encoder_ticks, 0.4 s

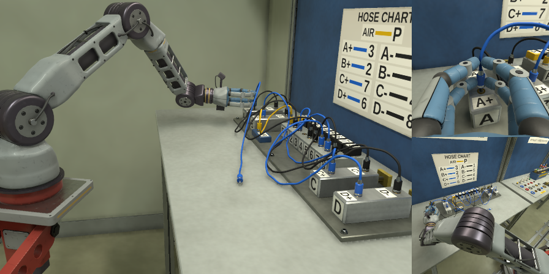R joints 27 53 88 -117 67 -124, 903 -533 103, 14 -99 -4, -99 -14 1, 1, tips 18 -8 148, 18 9 147, -18 13 146, -18 -12 146. Torso joints 330. Base. Camera -469 -620 402, 93 18 -32, 19 -98 0
2354,2652,3052,715,2809,635,1,18,-8,148,18,9,147,-18,13,146,-18,-12,146,330,0,0,2048

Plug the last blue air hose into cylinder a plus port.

2354,2655,3051,715,2810,637,0,19,0,144,18,-2,143,-18,7,144,-18,-5,144,330,0,0,2048
